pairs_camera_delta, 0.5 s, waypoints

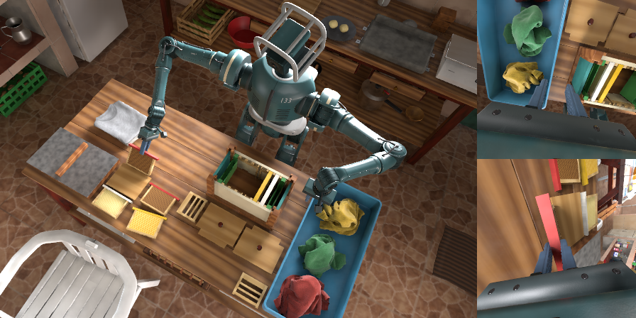R -458 -37 1667, -37 87 33, -31 22 -93, 17. L 291 166 1352, -6 48 88, -87 -45 19, 36. Base. Camera 1548, 6 -48 -88

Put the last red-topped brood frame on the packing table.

R: position x=+0 y=+0 z=+0 rotation rx=+0.2 ry=+0.0 rz=-0.1 grip=+33 | L: position x=+0 y=+0 z=+0 | base forward=+0 left=+0 turn_left=+0.0
